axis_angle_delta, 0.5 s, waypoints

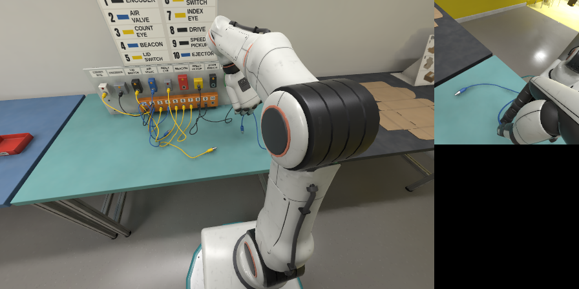R 566 -60 996, 43 -16 -89, -85 -41 -34, 0, tips 22 58 177, 23 74 179, 9 64 89, -14 61 79, -31 59 72. Base. Head -8 49. Camera 19 146 1407, 65 -9 -75, -14 -99 0

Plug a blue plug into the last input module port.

position: -1.4 0.0 -4.5; rotation: -0.31 -0.78 -0.55 2.4; thumb: 0.2 2.8 -1.1; index: 0.6 -2.8 -1.1; middle: 0.0 0.0 0.0; ring: 0.0 0.0 0.0; little: 0.1 0.0 0.0
base: 0.0 0.0 0.0
head: 1.0 -0.1
